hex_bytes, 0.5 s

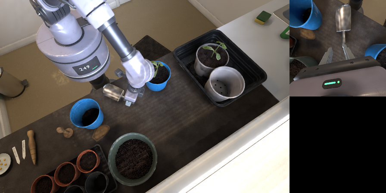R -98 687 285, -26 97 2, 29 6 96, 42. Camera 1712, -3 92 40, 100 4 0

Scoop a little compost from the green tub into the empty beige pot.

9699A0A367A89E99F39E3
